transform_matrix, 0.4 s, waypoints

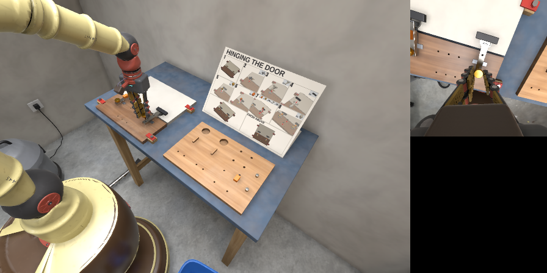R 460 97 65, 0 -1 -100, 32 -95 1, 22. Base. Camera 127 -486 642, 52 40 -76, 63 -78 2
matrix: 0.948 0.318 -0.003 0.460 0.318 -0.948 -0.007 0.097 -0.005 0.006 -1.000 0.065; gripper: 0.022
base: 0.000 0.000 0.000

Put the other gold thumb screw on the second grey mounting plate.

matrix: 0.947 0.322 0.004 0.460 0.322 -0.947 -0.002 0.100 0.003 0.003 -1.000 0.062; gripper: 0.000
